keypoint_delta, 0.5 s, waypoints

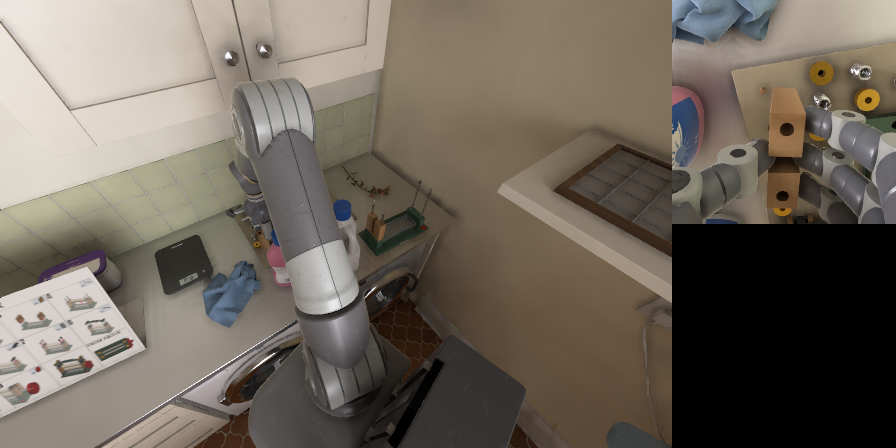R -245 737 598, 0 100 0, -39 0 92, 13, tips 0 -19 174, 30 20 177, 0 17 177, -30 20 177. Base. Head -49 49. Camera 861, 0 76 65, 100 0 0

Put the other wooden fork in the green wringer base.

R660426578472500517500499496t500525488i500484494m500488496r500484494 B500500500 E501500
